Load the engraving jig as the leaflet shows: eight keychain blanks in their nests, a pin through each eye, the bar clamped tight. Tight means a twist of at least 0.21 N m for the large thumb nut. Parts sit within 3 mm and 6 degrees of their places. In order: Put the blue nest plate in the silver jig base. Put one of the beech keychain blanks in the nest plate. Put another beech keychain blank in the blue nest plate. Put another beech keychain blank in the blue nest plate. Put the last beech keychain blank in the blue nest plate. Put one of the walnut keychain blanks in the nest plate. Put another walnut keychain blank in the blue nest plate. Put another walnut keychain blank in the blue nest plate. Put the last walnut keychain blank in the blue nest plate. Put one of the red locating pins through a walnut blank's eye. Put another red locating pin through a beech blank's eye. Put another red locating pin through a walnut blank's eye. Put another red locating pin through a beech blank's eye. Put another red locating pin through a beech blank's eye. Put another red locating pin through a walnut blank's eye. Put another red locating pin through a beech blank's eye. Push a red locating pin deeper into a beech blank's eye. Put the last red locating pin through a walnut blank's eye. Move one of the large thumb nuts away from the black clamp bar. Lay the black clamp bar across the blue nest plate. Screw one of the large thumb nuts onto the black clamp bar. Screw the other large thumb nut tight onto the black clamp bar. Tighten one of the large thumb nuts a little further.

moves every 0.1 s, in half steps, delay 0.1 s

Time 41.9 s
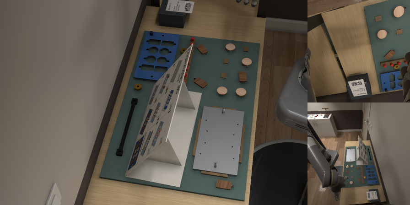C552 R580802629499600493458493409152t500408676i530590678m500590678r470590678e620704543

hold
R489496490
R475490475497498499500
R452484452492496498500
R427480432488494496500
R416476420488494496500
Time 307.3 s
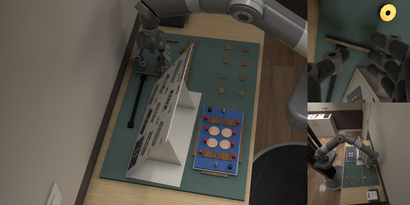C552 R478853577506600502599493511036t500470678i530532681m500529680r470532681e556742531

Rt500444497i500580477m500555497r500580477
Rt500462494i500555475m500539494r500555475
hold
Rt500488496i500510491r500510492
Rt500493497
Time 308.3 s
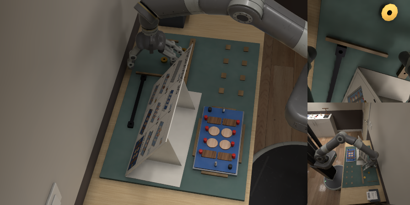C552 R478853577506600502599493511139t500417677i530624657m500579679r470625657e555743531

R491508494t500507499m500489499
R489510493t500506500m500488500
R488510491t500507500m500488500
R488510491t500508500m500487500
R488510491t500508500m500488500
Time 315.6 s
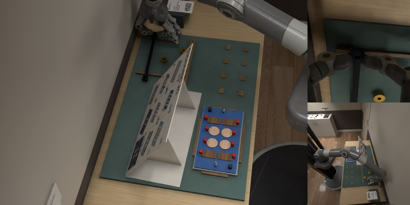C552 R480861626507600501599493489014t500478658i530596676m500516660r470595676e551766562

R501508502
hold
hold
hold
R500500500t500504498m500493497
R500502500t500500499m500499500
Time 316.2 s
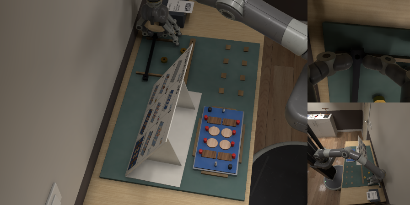C552 R481863627506600501599494489014t500478658i530596676m500516660r470595676e551767562

Rt500498500m500502500
Rt500497500m500503500
R500494500t500496500i500502499m500506500r500502499
R500488500t500496500i500515492m500507500r500515492
R499482491i500517490r500517491
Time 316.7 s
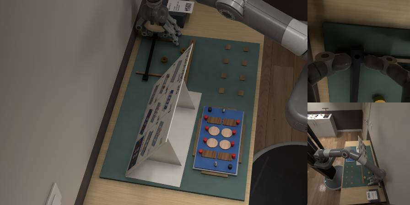C552 R481863627506600501599494489019t500476658i530596676m500519660r470595676e551767562

R496482479t500499500i500516490r500516490
R492484453i500513490r500515489
R489490432i500512491r500513490
R486496417i500509493
R488502411
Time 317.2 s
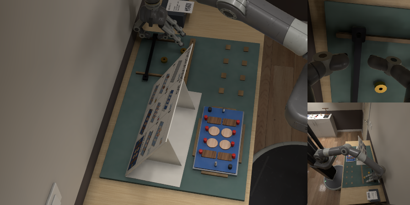C552 R479859617506600501599494489027t500474658i530619661m500524660r470620661e551761555

R488504420r500502498
R491502435
R495502465i500501499
R498500489
hold
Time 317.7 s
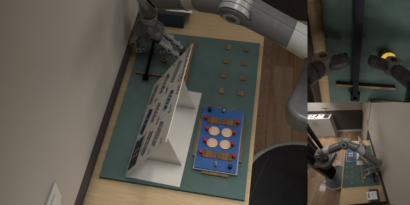C552 R476860599506600502599494489027t500474658i530623658m500524660r470624657e550754543

R501500502i500502498
R501502502t500505500i500502498m500495500
R502510499t500502499i500501499m500496498r500499501e498504508
R502518499t500506497i500499501m500490495r500495505e498506508
R500520500500502500500t500500499i500502498m500498499r500500501
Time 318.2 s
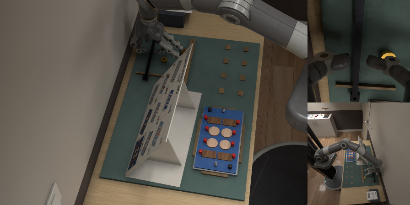C552 R476861599507600501599494489021t500476658i530623659m500521660r470625657e550755543

R498516497t500504498i500499500m500493497r500496503
Rt500501502i500503497m500503503r500502498
Rt500501500i500503497m500498500r500502498
Rt500500501i500503497m500504503r500503497
Ri500503497r500505496
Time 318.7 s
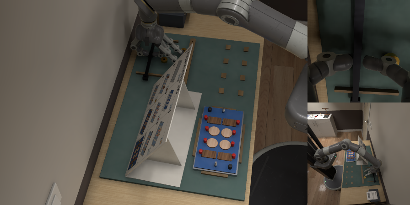C552 R476864598507600501599494488014t500479657i530620661m500516659r470620661e549756544

Rt500504501i500505495m500498502
Rt500505500m500496500
Rt500505500m500495500
Rt500504500m500495500
Rt500499500m500495500
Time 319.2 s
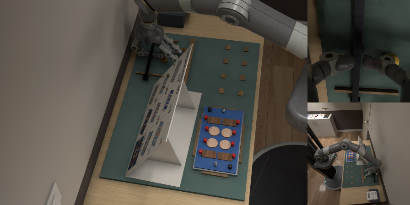C552 R476864598507600501599494488008t500483658i530619662m500514660r470623659e549756544

Rm500495500
R500502500t500502498i500505496m500496497r500501499
Ri500503498r500499501
Rt500505498i500501499m500496497r500498502
R500500500i500498501r500497502
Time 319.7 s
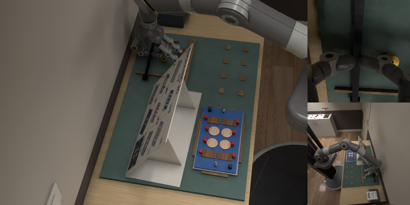C552 R476864598507600501599494488005t500483657i530621660m500511660r470622660e549756544

R500498500t500505498i500497503m500495498r500496503
R500496500t500505498i500493505m500494497r500496503
R500492500t500506497i500492506m500493496r500493505
R501488502m500492496r500492505
R501484502i500493504m500491495r500493505
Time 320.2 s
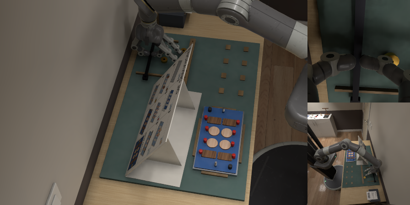C552 R476863598507600501599494488004t500484658i530614666m500511660r470616664e549756544

R500478500t500507496i500494504m500490495r500492505
R499476498i500494504m500489494r500492505
R500484500t500508496i500493504
Rt500509495i500495503m500488493r500494503
Ri500496502m500487493r500495502
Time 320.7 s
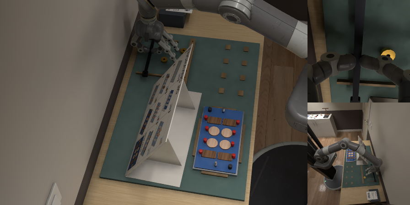C552 R476859598506600501599494488004t500484658i530605672m500511660r470604672e550754543

Ri500495502r500495503
R502498499t500509495r500495502
R504492500500496500500i500495502r500496502
R512484500500492500500
R536476497500480500500
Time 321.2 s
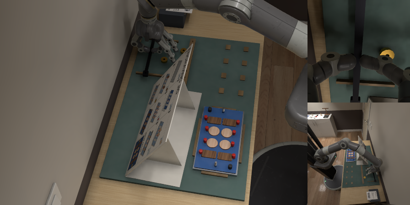C552 R476858598507600501599494489004t500484658i530597675m500511660r470596676e551753543

R563472492500464500500
R587472489500452500500
R600476487499442498500
R608480488499438498500
R610480484499438498500
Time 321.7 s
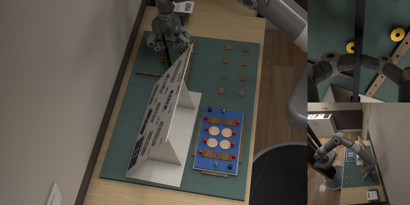C552 R492852596505600504598494521004t500484658i530596676m500511660r470595676e563735541

R607482476499438498500
R602486468499438498500
R588492448501438497500
R576498429501438497500
R566504417499438498500
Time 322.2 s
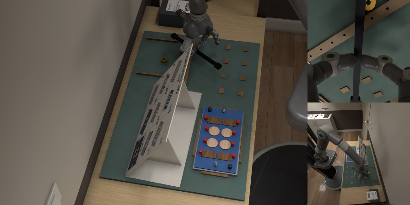C552 R524848586501600507563494577004t500484658i530596676m500511660r470595676e585717539

R563506412498438497500
R560504411499440498500
R558502410499442498500
R558504408499440498500
R558504408499438498500
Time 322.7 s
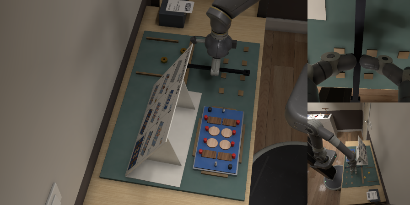C552 R542849562498600507508493599004t500484658i530595676m500511660r470595676e602709532

R555504407499440498500
R547504408499440498500
R525506407499438498500
R500506404499438498500
R476508400499438498500
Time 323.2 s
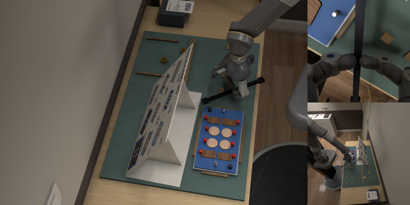C552 R556850538495600506455493589004t500484658i530595676m500511660r470595676e615705525

R460508398497438499500
R454508399497438499500
R452504400497440499500
R455504403497444499500
R462508415498450501500
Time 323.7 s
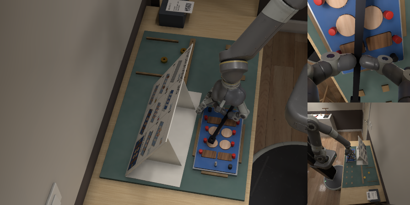C552 R546852508493600501410493542004t500484658i530595676m500511660r470595676e605707520

R474510443498466501500
R486508469498482501500
R494504487
hold
hold
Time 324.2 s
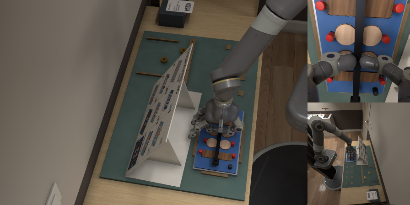C552 R540855494493600499401494515004t500484658i530595676m500512661r470595676e597710517

hold
hold
hold
R501500502
R501504502
R501506502
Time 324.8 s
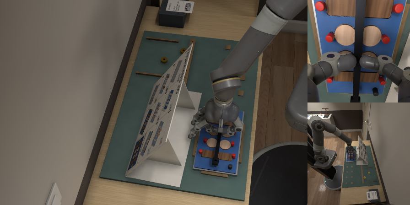C552 R540855495493600499401493515004t500484658i530595676m500512661r470595676e597710517

R501506502
R501506502
R501508502
R500500500
hold
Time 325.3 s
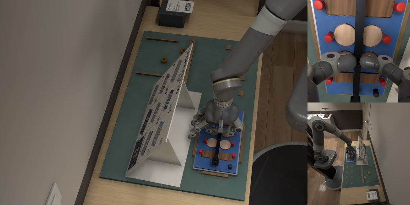C552 R540856495493600499401493515004t500484658i530595676m500512661r470595676e595711517

hold
hold
hold
hold
R502492499
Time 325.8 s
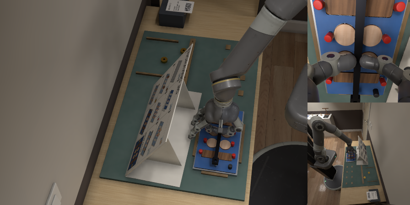C552 R540856495493600499401493515004t500484658i530595676m500512661r470595676e596710517

R499488498
R499490498
hold
hold
R500500496511498498500
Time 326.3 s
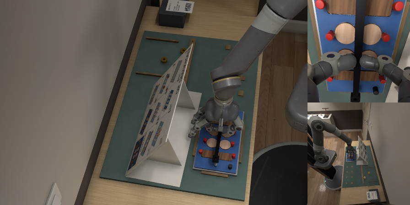C552 R540854495493600499401493515004t500484658i530595676m500512661r470595676e597710518

R500500496517498497500
R501500497512500497500
hold
hold
hold
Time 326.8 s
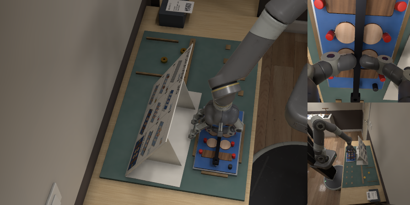C552 R541854495495600507401494514004t500484658i530595676m500512661r470595676e596711514

hold
R500500500
R500502500
R500504500
R500504500
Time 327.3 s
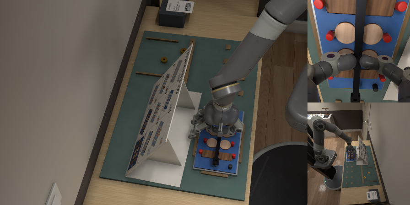C552 R540855495495600507401494514004t500484658i530595676m500512661r470595676e595711514

R500506500
R500508500
R500508500
R500510500
R500510500
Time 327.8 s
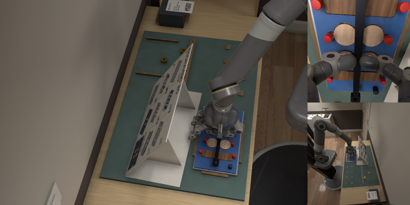C552 R540857495495600507401494514004t500484658i530595676m500512661r470595676e594712514

R500512500
R500510500
R500510500
R500510500
R500510500
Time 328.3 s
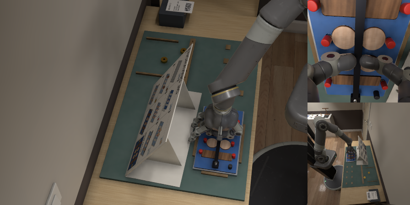C552 R541860495495600507401494514004t500484658i530595676m500512661r470595676e591713513

hold
hold
hold
R500500500t500505497m500493497
Rt500499500m500499500
Rt500498500m500502500
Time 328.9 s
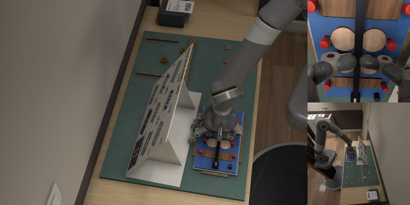C552 R541861495495600507401494514004t500484658i530595676m500511661r470595676e590713513

Rt500497500m500503500
Rt500496500i500502499m500506500r500502499
Rt500495500i500514492m500507500r500515492
R500500500t500497500i500517491r500517491
Ri500516490r500516490
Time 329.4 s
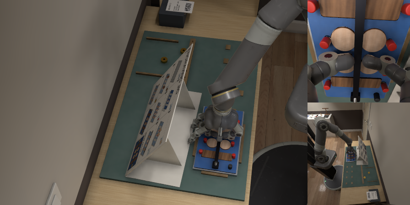C552 R540861495495600507401494514013t500480658i530599674m500517661r470599674e590713513

Ri500514490r500515489
Ri500512491m500500499r500512490
R500498500r500509493
R500496500i500505496
R502490499498500501500
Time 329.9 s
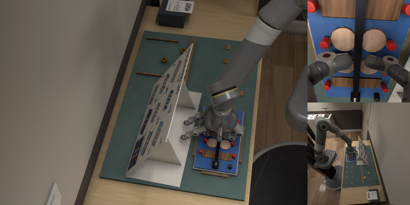C552 R540861495495600507401494514017t500479658i530623659m500519660r470623659e590713513

R502484499496500500500
R501482502491500501500
R499482503488500503500
R501488502489500502500
R500494500
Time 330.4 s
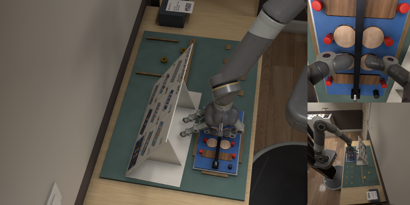C552 R541857495493600501401493514017t500478658i530624657m500519660r470624657e595711516

hold
Rr500500499
R501500502
Rr500501498
R501498502r500503497
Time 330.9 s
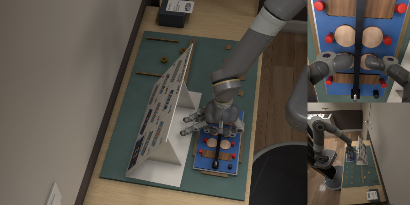C552 R541856495493600499401494515017t500478658i530624657m500519660r470621660e595711517

R502486508500498500500r500503497
R506474522500494500500
R509472549500492500500r500503497
R511478575500488500500r500503497
R514486595500486500500r500503497
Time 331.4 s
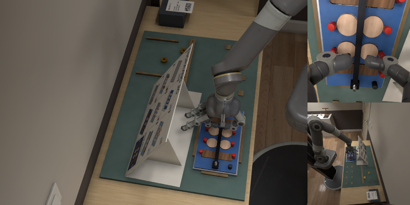C552 R542852500493600499401493511017t500478658i530624657m500519660r470619662e601708520

R516494603500486500500r500503497
R516498594502488499500r500504497
R514498576502490499500
R507498542r500506495
R502498518r500505495
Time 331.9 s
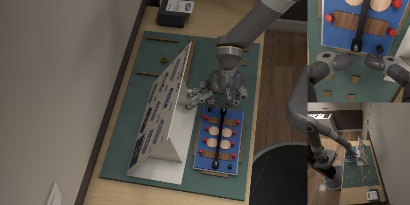C552 R546850525493600497400493497017t500478658i530624657m500519660r470618663e608706526

Rr500505495
Rr500506495
Rr500504496
Rt500495506m500506506
Rt500476518m500525517
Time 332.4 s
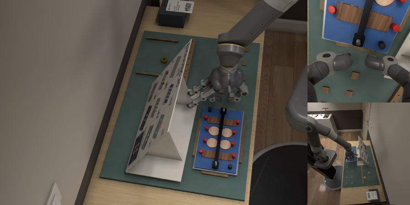C552 R546849526493600498400493494017t500478658i530624657m500519660r470619662e609706526

R499502506t500453521m500551520
R499502506499508498500t500439511m500559511
Rt500454502m500540502
Rt500473497m500523497
Rt500487496r500506495
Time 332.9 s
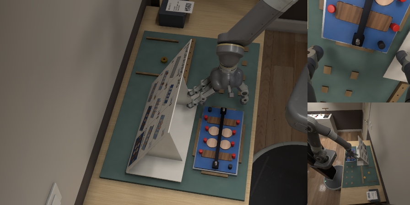C552 R546849527493600498400493494137t500421680i530624657m500581681r470618663e609706526

hold
Rm500501499r500507494
R499500503
R501500502r500505495
R502500499r500506494
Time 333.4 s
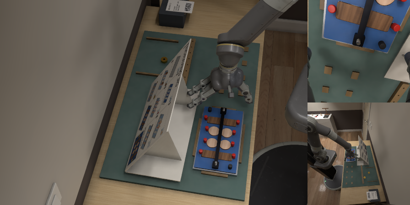C552 R547850527493600498400493494152t500408676i530624657m500590678r470621660e609706526

R502498499r500506494
R503498498r500507493
R505498497r500507492
R504498495r500508492
R504498495r500508492
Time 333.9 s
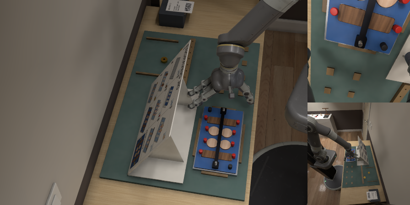C552 R548850526494600498400494495152t500407675i530624657m500590678r470623659e609706526

R505498492r500509490
R506500491r500506492
R509500488r500502498
R510500486r500498502
R510500486r500498502
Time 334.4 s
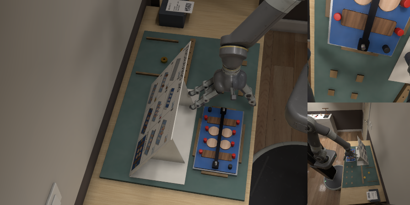C552 R549849523494600498400494497152t500407675i530624657m500590678r470627654e611706525

R510498486
R508498490
R504500495
hold
R500500500
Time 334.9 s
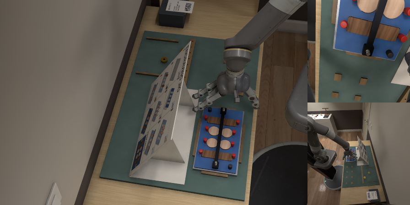C552 R552849521493600498400493498152t500407675i530624657m500590678r470624658e613705524

Rt500501500m500499500r500501499
R499494503t500510500m500491500
R500488507500498500500t500513500m500488500
R501476525500494500500t500512500m500489500
R501464551500492500500t500509500m500489500
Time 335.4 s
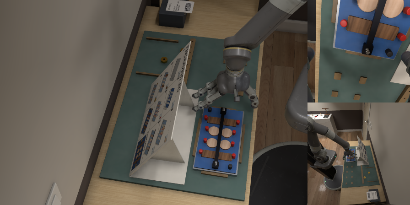C552 R551848521494600498400493497142t500416676i530624657m500581678r470623658e614705524

R501460582500488500500t500507500m500489500
R501460605500482500500t500506500m500489500
R502464614501480497500t500506500m500489500
R502466614501482497500t500507500m500489500
R489478608502486499500t500508500m500489500
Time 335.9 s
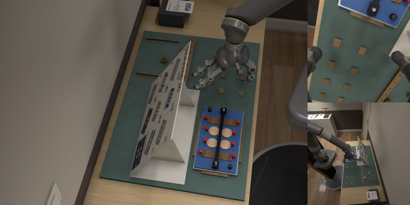C552 R552837545494600496402493483114t500427676i530624657m500565678r470623658e621704526

R466494601502488499500t500508500m500489500
R443512594503490498500t500509500m500488500
R425526588t500509500m500488500
R418532584502496499500t500509500m500488500
R415534583500494500500t500509500m500488500
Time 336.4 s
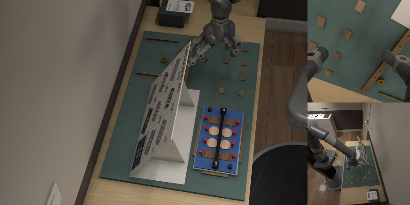C552 R541837572495600496404494472085t500438676i530624657m500547678r470623658e607708536

R409534573501486502500t500509500m500488500
R404534557504476502500t500509500m500494500
R395534539504462502500t500511500m500494500
R386536525501450502500t500512500
R388536517501448502500t500512500
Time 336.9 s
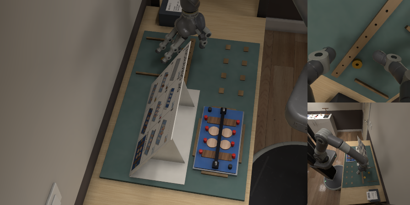C552 R515846591497600496411496454058t500451676i530624657m500533678r470623658e583722552

R400534510502452503500t500513500
R425528504502462503500t500504499i500499501m500494499r500501499
R454520502501478502500t500509497i500494505m500485495r500498502
R478510499501490502500t500504499i500500499m500497499r500501498
R492502498i500502498m500506501r500503497
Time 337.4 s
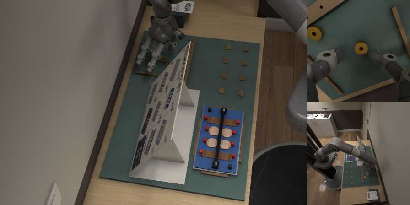C552 R492855595500600495435496424036t500465676i530623659m500524677r470622659e568738560

Rt500500501
Rr500503497
Rr500505496
R502508499
R502522499
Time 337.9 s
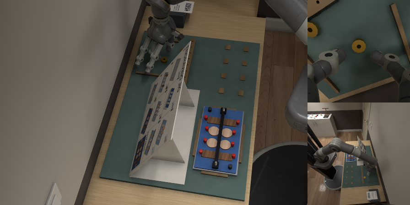C552 R491855595499600495436496423039t500467676i530625657m500530678r470621660e568739560

R499530498r500503497
R499528498
R500520500
R501514502
R501510502
